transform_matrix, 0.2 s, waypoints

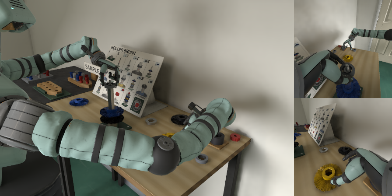R 627 -271 71, -32 56 -76, 87 50 0, 42, tips 13 2 105, 13 76 106, 6 37 62. L 495 11 203, -41 -49 -77, -77 64 0, 25, tips 13 -13 104, 13 -62 105, 5 -38 53. Base. Camera -31 -766 537, 63 67 -39, 73 -68 0
right matrix: -0.381 0.868 -0.318 0.627 0.662 0.496 0.562 -0.271 0.645 0.003 -0.764 0.071; gripper: 0.042; thumb: 0.013 0.002 0.105; index: 0.013 0.076 0.106; middle: 0.006 0.037 0.062
left matrix: -0.493 -0.766 -0.413 0.495 -0.586 0.643 -0.493 0.011 0.643 -0.001 -0.766 0.203; gripper: 0.025; thumb: 0.013 -0.013 0.104; index: 0.013 -0.062 0.105; middle: 0.005 -0.038 0.053
base: 0.000 0.000 0.000

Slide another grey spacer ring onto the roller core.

right matrix: -0.381 0.868 -0.318 0.626 0.663 0.496 0.561 -0.267 0.645 0.003 -0.764 0.067; index: 0.013 0.077 0.105
left matrix: -0.492 -0.766 -0.413 0.495 -0.586 0.643 -0.493 0.011 0.643 -0.001 -0.766 0.197; gripper: 0.010; thumb: 0.014 -0.029 0.101; index: 0.014 -0.047 0.101; middle: 0.005 -0.038 0.052
